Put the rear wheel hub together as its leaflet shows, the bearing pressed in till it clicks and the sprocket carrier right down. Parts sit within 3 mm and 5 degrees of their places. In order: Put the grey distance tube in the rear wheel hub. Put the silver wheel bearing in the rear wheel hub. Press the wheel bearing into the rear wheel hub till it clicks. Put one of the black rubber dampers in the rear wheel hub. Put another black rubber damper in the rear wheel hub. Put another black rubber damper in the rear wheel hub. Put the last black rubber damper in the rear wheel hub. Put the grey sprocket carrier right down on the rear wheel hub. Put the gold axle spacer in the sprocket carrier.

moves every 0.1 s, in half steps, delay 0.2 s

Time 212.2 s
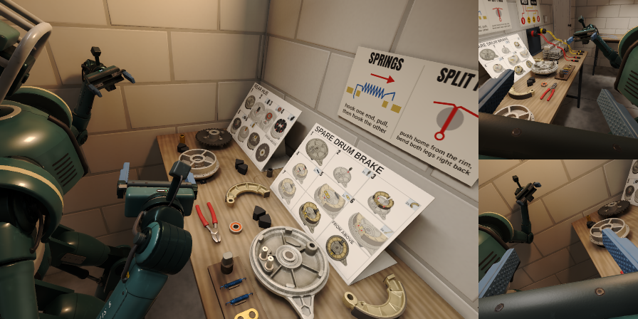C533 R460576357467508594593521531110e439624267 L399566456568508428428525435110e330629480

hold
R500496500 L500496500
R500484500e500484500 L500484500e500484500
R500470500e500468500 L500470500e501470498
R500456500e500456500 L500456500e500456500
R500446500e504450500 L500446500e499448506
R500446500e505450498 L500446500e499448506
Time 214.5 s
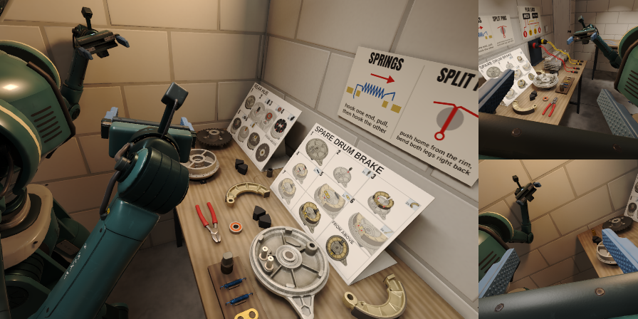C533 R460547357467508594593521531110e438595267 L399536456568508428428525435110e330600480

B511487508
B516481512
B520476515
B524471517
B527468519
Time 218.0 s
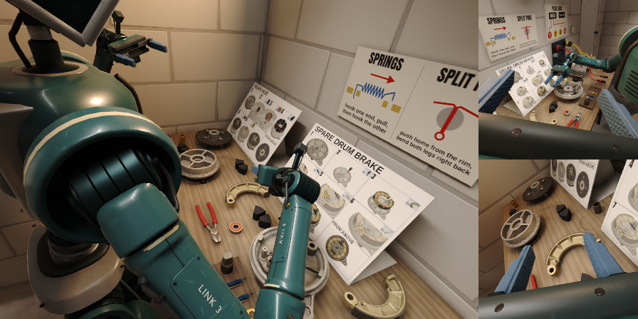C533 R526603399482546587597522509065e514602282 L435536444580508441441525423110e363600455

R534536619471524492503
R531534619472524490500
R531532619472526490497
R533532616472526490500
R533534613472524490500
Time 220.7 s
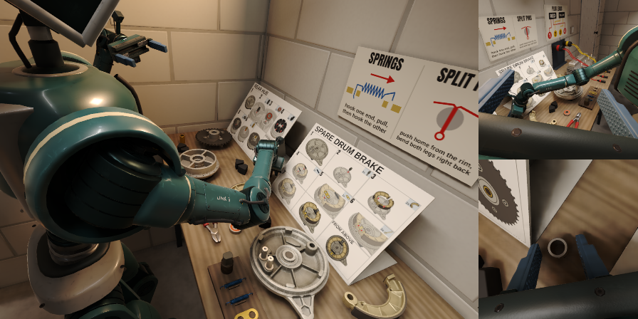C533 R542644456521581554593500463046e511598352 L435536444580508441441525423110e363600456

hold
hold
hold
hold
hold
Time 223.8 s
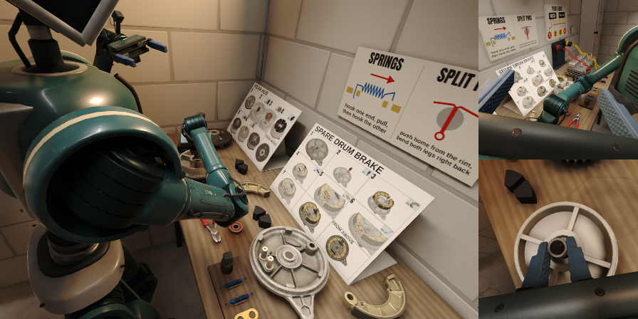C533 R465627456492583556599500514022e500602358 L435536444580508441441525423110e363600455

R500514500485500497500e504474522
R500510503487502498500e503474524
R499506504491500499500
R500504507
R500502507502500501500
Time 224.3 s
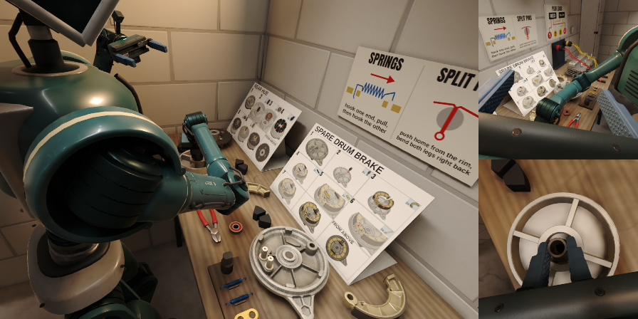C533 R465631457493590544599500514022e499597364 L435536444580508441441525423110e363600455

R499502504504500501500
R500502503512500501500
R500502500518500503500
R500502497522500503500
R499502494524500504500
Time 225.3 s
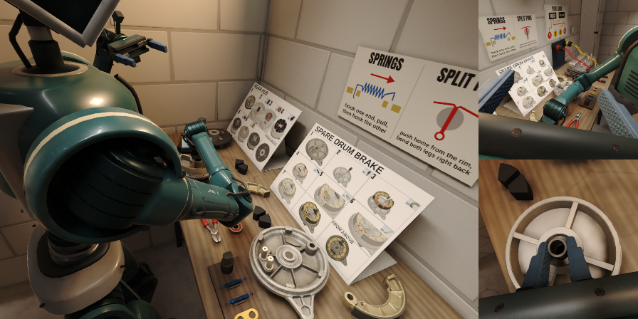C533 R465631457492581558599500514022e502602357 L435536444580508441441525423110e363600456

hold
hold
hold
hold
R500502497499500502514
R500502497499500502505
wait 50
R500496497498500499504
R498492499498500499510
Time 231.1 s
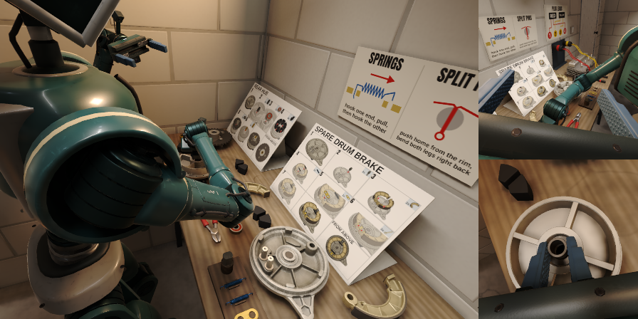C533 R465631457491581558599500514023e502602357 L435536444580508441441525423110e363600456

R498490499
R500490500
hold
hold
hold
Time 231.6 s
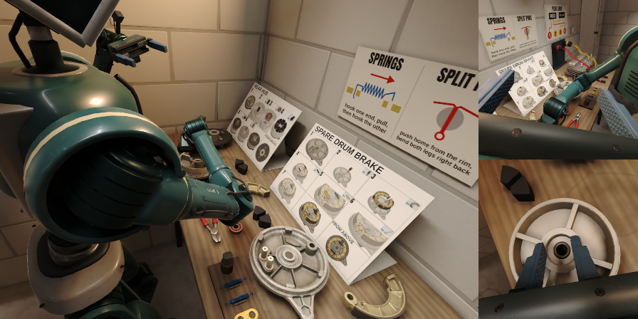C533 R465630457492582557599500514033e502601358 L435536444580508441441525423110e363600456

R505482493500504500500
R511468484497512500510
R527474455497522500500
R542492427494532501519
R555500407492538501500
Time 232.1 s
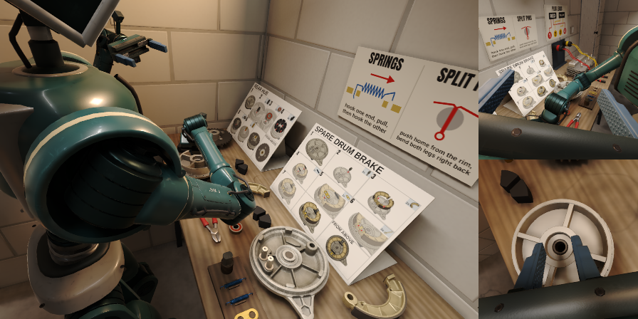C533 R467625454495582557600500509039e503600357 L435536444580508441441525423110e363600456

R558500399492542501509
R561502396492542501500e543500435
R560506393492544501505e562476436
R560506393492542501500e568462438
R559510395490542503500e559464436
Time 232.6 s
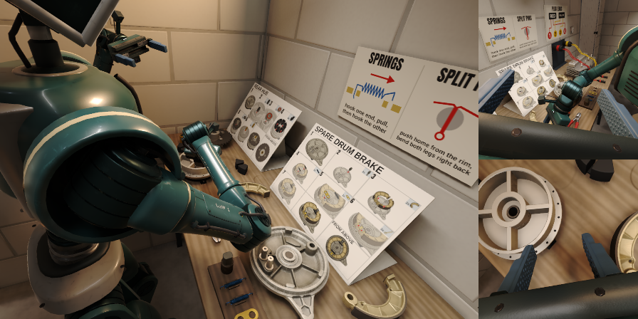C533 R481625429513585550596501474065e512604343 L435536444580508441441525423110e363600455

R558512396490542503500e553462432
R556514395492542504500e538472424
R557516394492540504500
R556518395492540504505
R554516406493536503500
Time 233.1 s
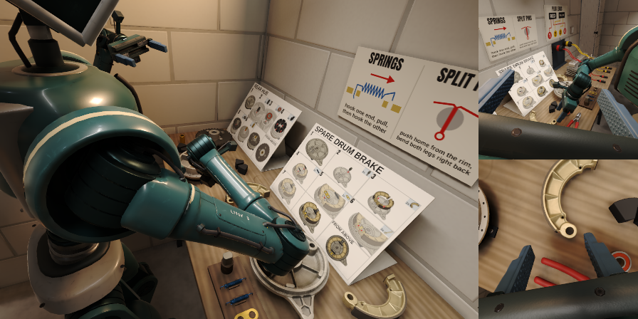C533 R497628402527589538580501440066e526595325 L435536444580508441441525423110e363600455

R545518422495530504500
R527524451496518502497
R512528479497508500500
R505522493
hold
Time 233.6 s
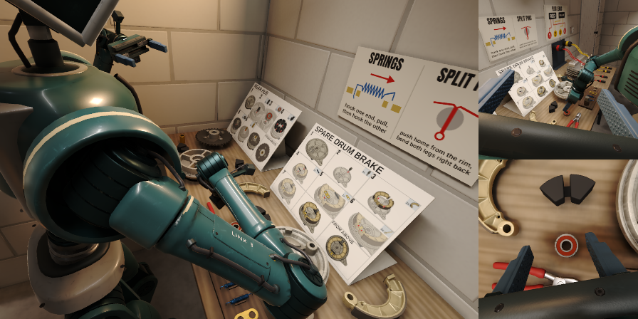C533 R508633383532591527563501422068e528594304 L435536444580508441441525423110e363600455

hold
hold
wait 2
R500516500500500500497
R500532497500500500494
R502544494
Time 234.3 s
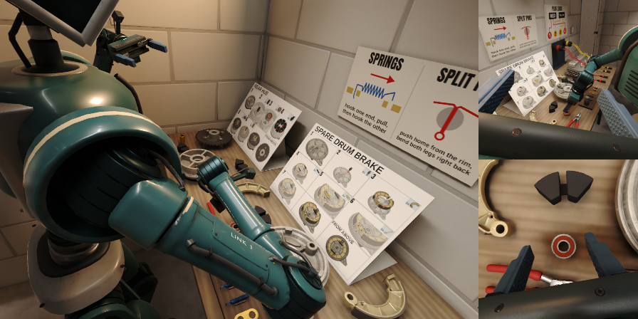C533 R508635382532591526562500422068e527595303 L435536444580508441441525423110e363600455

R501544496
R501538498
R500530500
R500516500
hold
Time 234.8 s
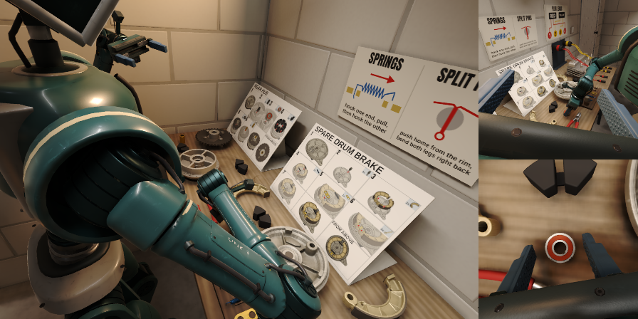C533 R508645382532591526562500422062e525597300 L435536444580508441441525423110e363600455

R500500500
R500500500500500500467
hold
hold
hold
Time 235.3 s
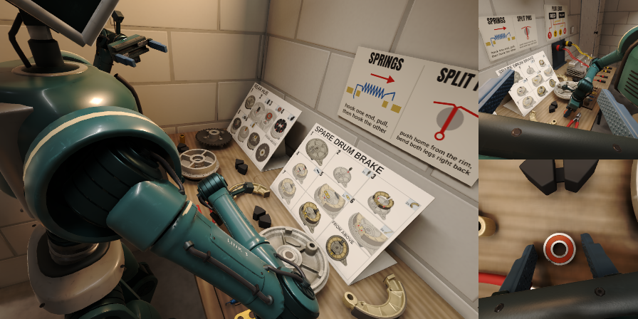C533 R508647382532591526562500422054e524598300 L435536444580508441441525423110e363600455

hold
hold
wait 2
R500478500
R500454500502496501500
R498428506502492501500e522472513
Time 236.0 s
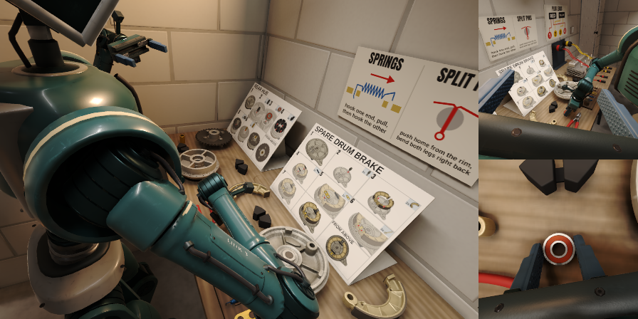C533 R508647382532591526562500422041e524598300 L435536444580508441441525423110e363600455

R491416516500488500500
R476422544500478500500
R460442575500468500500
R448466595500462500500
R443488602500460500500
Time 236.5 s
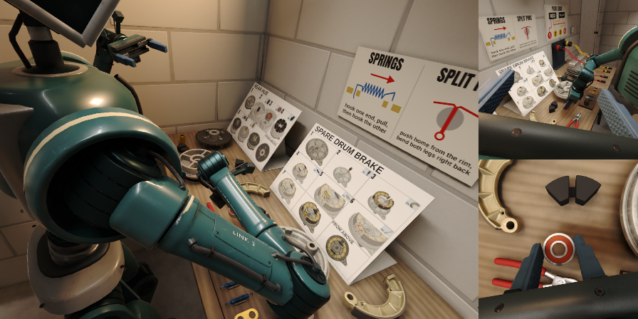C533 R506630386529591529570501428041e529593306 L435536444580508441441525423110e363600456

R441500605500460500500
R441502605500460500500
R441500605503460500500
R444498605503460500500
R443500602502460501500
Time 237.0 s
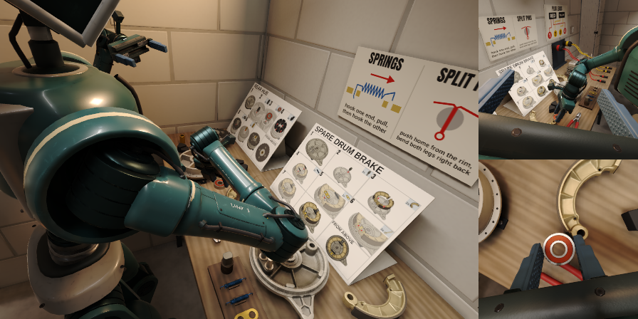C533 R491626412517591537590500457041e526593333 L435536444580508441441525423110e363600456

R442500604502460501500
R442500604502462501500
R443500602502462501500
R448500591503466500500
R458500578503470500500
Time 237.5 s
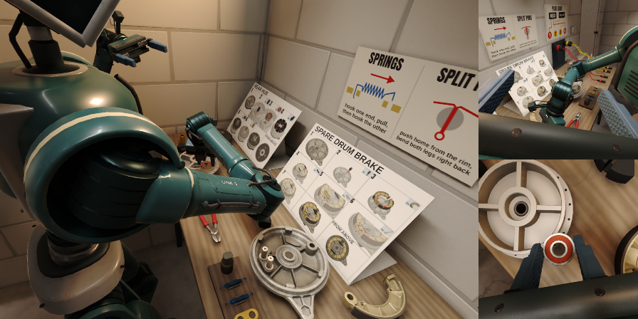C533 R475626439503591541600501491041e517589355 L435536444580508441441525423110e363600456

R473506552502480501500
R487516530500490500500
R495514511500496500500
hold
hold
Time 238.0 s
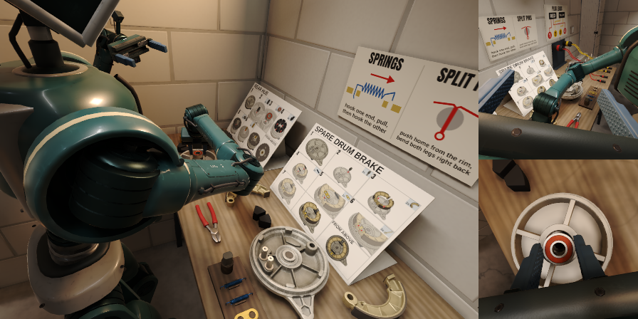C533 R466627456494591541599501514041e507585367 L435536444580508441441525423110e363600456

R501506498494500498500
R501512496487500498500
R500512497487500498500
R500510500491500499500
R500506503
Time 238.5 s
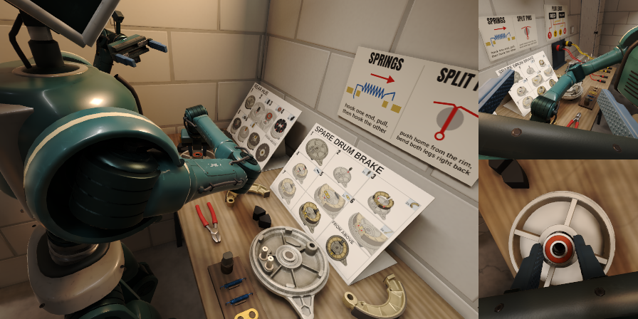C533 R465629456494593537599500515041e505585369 L435536444580508441441525423110e363600456

R499504504
R499502504503500500500
R500502503504500501500
R500502500506500502500
R500502500509500501500
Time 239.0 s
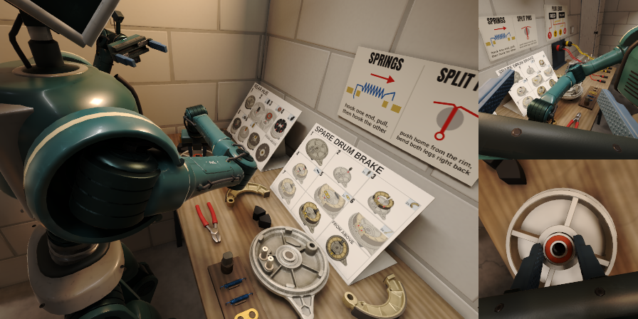C533 R465631457495594533599500515041e503584370 L435536444580508441441525423110e363600456

R500502497510500502500
R500502497509500501500
hold
hold
R500500500500500500500
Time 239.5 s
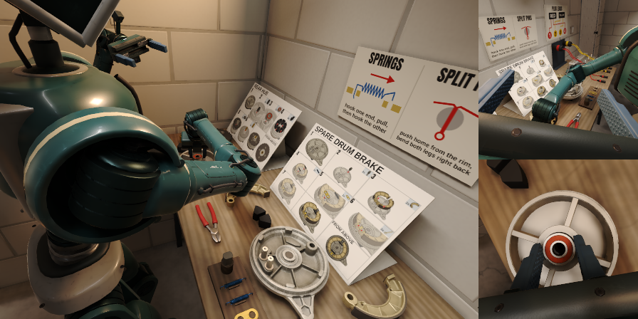C533 R465631457494591540599500515041e506586367 L435536444580508441441525423110e363600456

hold
R500500500500500500514
R500500500500500500512
hold
hold
R501498498
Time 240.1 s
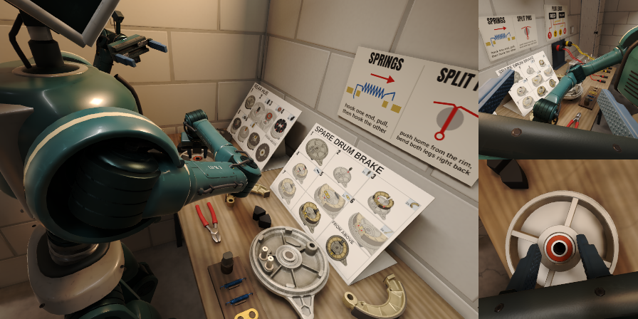C533 R465631457494591541599500515052e506587367 L435536444580508441441525423110e363600456

R501494496493500500500
R500490493484500499500
R501488496476500496500
R500490497472500495500
R498492499476500496500
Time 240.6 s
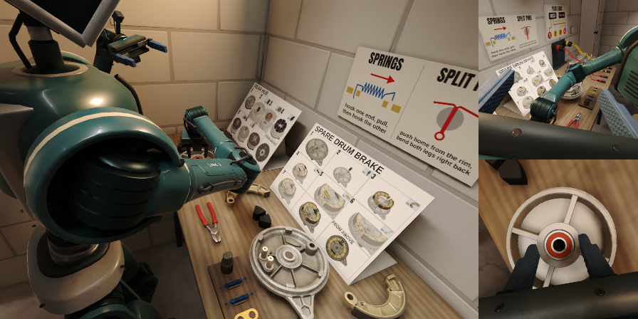C533 R465630455494594534599501515053e505585368 L435536444580508441441525423110e363600456

R500494500484500499500
hold
R500500500
hold
hold
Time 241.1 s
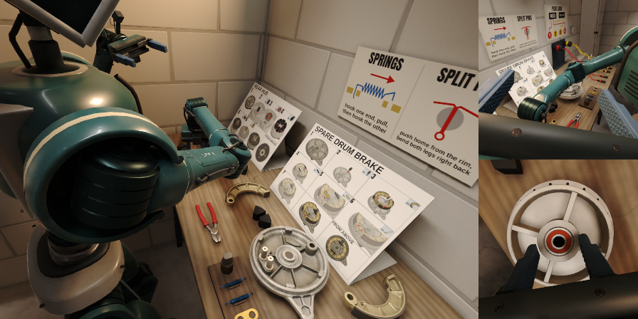C533 R466629455496598520599501514053e499579375 L435536444580508441441525423110e363600456

R502504501485500497461
R500508500472500495500
R494506501476498496500e464450534
R498504499488500499500e492444521
hold
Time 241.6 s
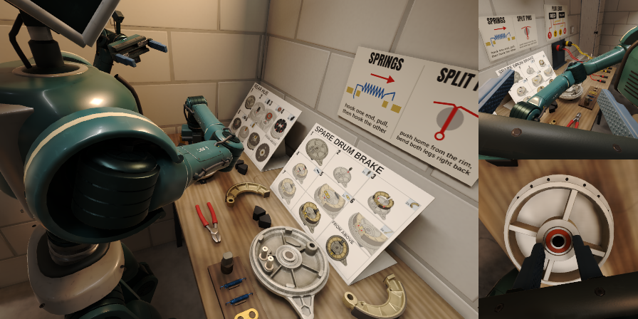C533 R465630455498600507599501515033e494577379 L435536444580508441441525423110e363600456

R503500500500502500500
hold
hold
hold
R499502504503494500500
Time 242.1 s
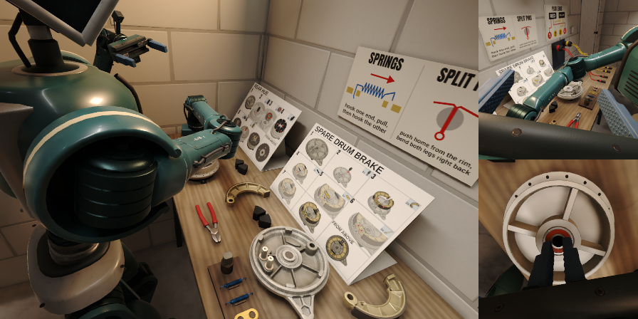C533 R466630455499600505599500514014e493570381 L435536444580508441441525423110e363600455

R498504510504488501503
R497508508504490501500
R498508503
R500510500
R500510500500500500503
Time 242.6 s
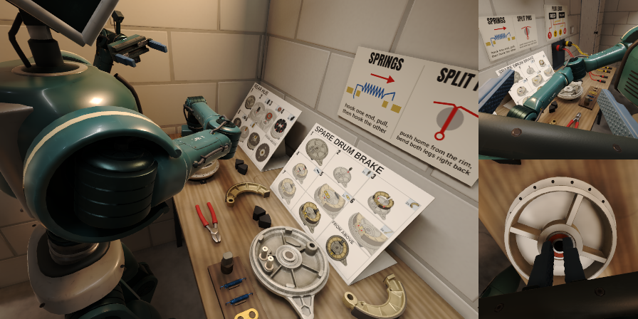C533 R465631456499600507598500520014e493570381 L435536444580508441441525423110e363600455

R500510500500500500503
R502510501502500501503
R503510500500502500495
R504512498500502500500e498518496
R506512499
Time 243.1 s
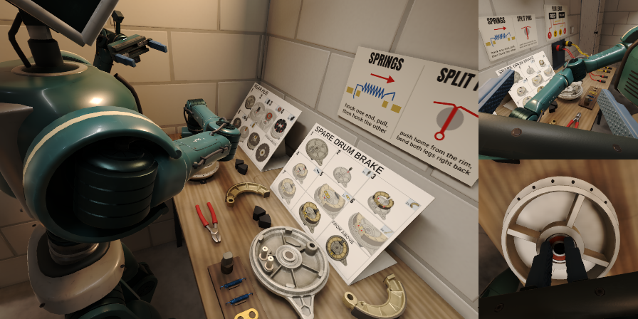C533 R465633456498600508598500520017e493571381 L435536444580508441441525423110e363600455

hold
hold
R506490499500506497500
R509470494500512497511
R522460469502526497500
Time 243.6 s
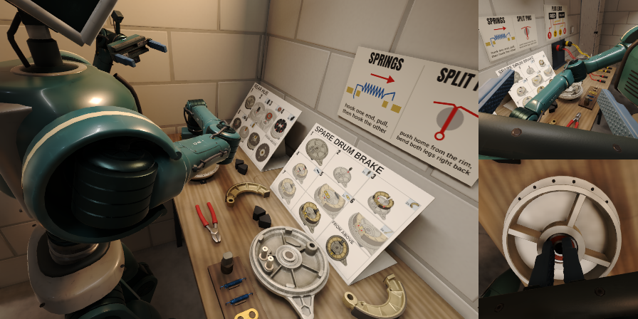C533 R465633456497600508598501519012e493573380 L434536444580508441441525423110e363600455

R541470438505540496521
R558484414505552496500
R564494401505556496519
R565500397505558496500e583522416
R565500394506558495520e572522414
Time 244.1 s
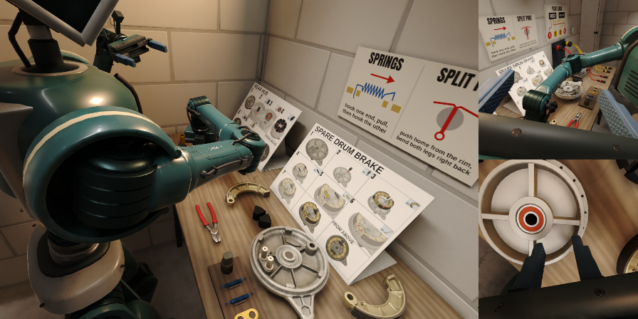C533 R475626443504599511599498487040e508572372 L435536444580508441441525423110e363600455

R566500395506558495500e564518413
R568498396505558496518e556516410
R570498397505558496500
R568500396503558495514
R569502395503558495500
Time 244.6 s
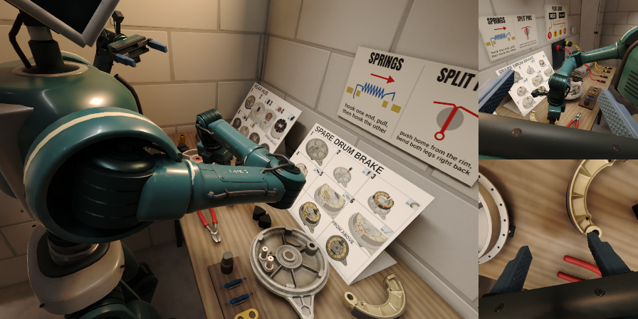C533 R492626416514598513579497439078e526577349 L435536444580508441441525423110e363600456

R570500393502558494510
R570500393502558494500
R570500393502558494507
R570502390502558494500
R569502392500556493504
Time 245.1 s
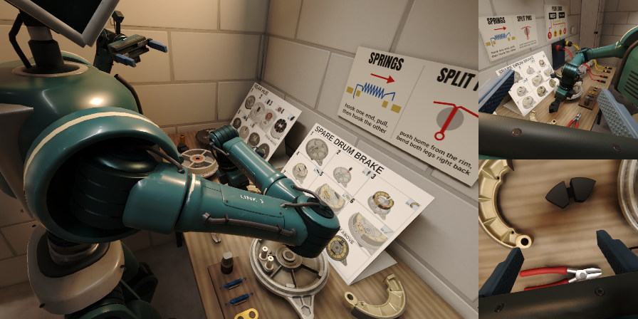C533 R511626389524597507538497408101e535579323 L435536444580508441441525423110e363600456

R569502392500556493500
R567500393500556493500e490474395
R569500392499556492500e485466399
R567500393497554493500
R586508357484556491508
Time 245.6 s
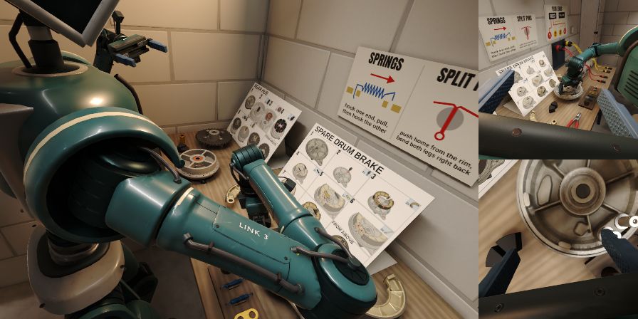C533 R528625362530595497488500401104e535575294 L435536445580508441441525423110e363600456

R501502491502496501497 B500500500
R500502490
hold
hold
hold
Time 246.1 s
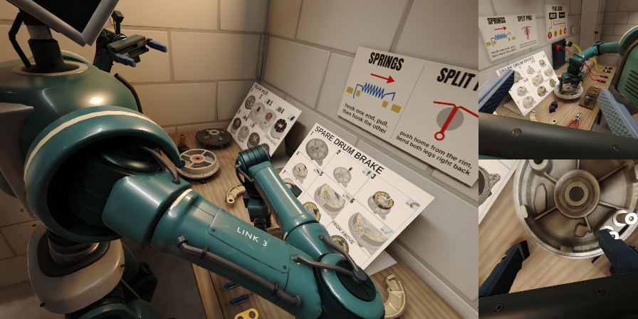C533 R530625361528596500478507403100e534574289 L434536444580508441441525423110e363600455

R500488503496498499500
R500472510496502499500
R504446508494508498503
R512436494495516497504e514464515
R533450457495526497500e505446472
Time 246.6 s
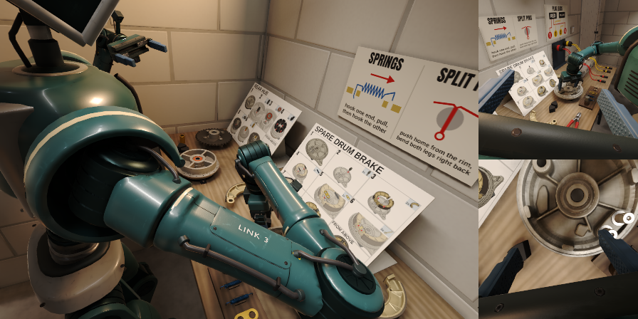C533 R530621362529596497477504403101e535573291 L434536444580508441441525423110e363600455

R551474421495532497500e488448433
R559492402493536495500e476466417
R560498398493536495500e467474418
R561502399493536495500e463474420
R561502399493536495504
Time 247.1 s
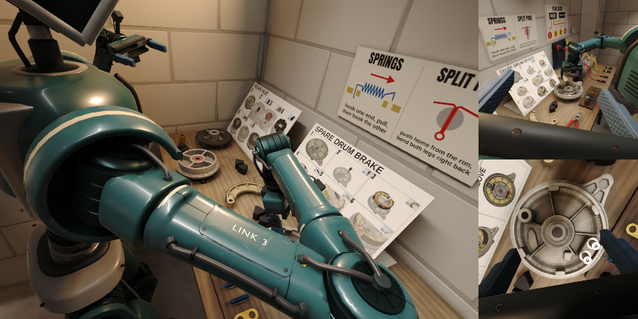C533 R541612345530594485452501412105e534563282 L434536445580508441441525423110e362600455

R561502396493536495500
R560506398495536497500
R558520404493536495500
R552538412493538495500
R540556430493536495500
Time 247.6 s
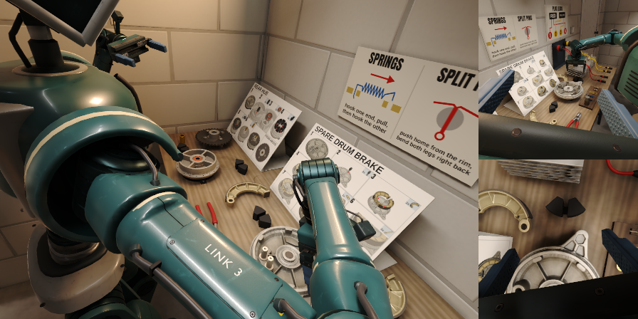C533 R556613318526592471426499432109e523557264 L434536445580508441441525423110e362600456

R527564451496530495500
R515556476498518496500
R506542492
R500522500
hold
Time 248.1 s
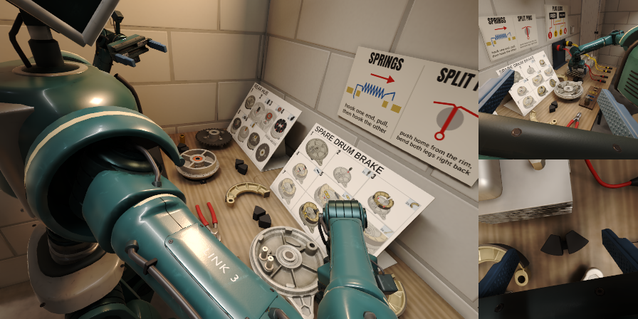C533 R564627304520590462412500453109e521558261 L434536445580508441441525423110e362600456

R500500500
R500500500
R500504500
R497520500
R496538502502502501497
R494548501502502501507
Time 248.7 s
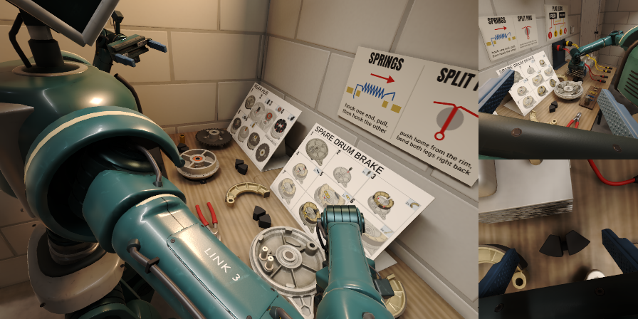C533 R564629304521590462412500453109e521558261 L434536445580508441441525423110e362600456

R496550499502502501500
R497544500
R499534502
R499518502
R500508500
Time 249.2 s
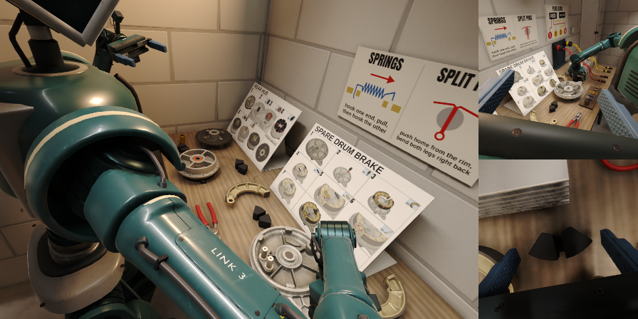C533 R563641304519591462411500454106e523562263 L434536445580508441441525423110e362600456

hold
R500500500500500500472
hold
hold
hold
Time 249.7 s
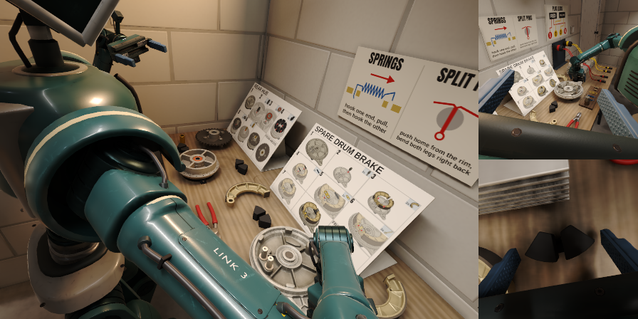C533 R563643304519591462411500454103e523562264 L434536445580508441441525423110e362600456

hold
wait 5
R501498498
hold
hold
hold
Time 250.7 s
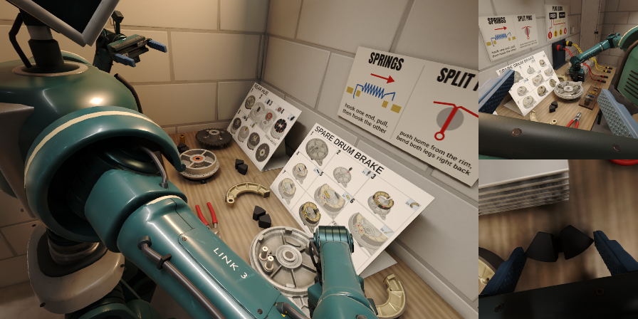C533 R563643304519591462411500454090e523562264 L434536445580508441441525423110e362600456

R500476500500496500500
R499450502500490500500
R498420503501484498500
R494402508500478500500
R485398528500464500500
R474408555500452500500
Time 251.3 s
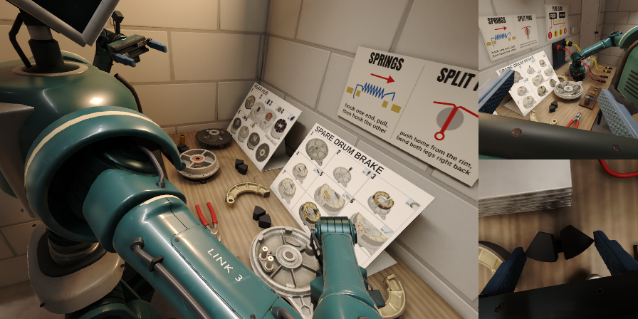C533 R563634305522591464415500448090e521559261 L434536445580508441441525423110e362600456

R465440578500446500500
R458470595499442502500
R453492601499442502500e536514543
R449498604500442500500e537516548
R449500604500442500500
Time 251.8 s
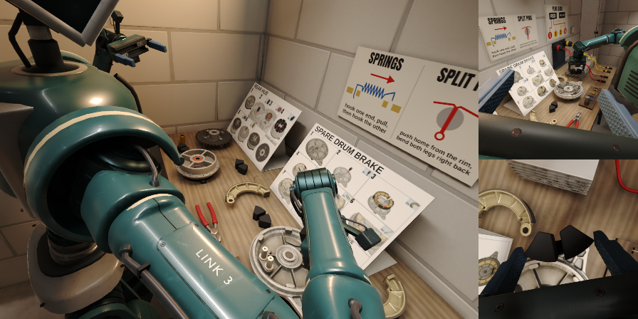C533 R556614320535591476443500418090e521557261 L434536445580508441441525423110e362600456

R446504604502442501500
R446504604502442501500
R443502604500442500500
R442500603500440500500
R440500602502440501500e526514577
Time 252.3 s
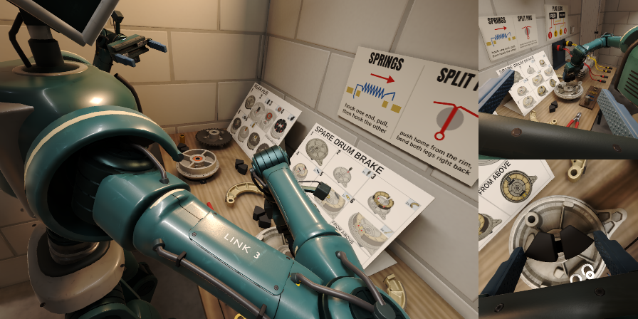C533 R542614348542591497493500400090e531563276 L434536445580508441441525423110e362600455

R440500602502442501500
R438500601500442500500
R434500600499442502500
R432500599500442500500
R434500598502442501500
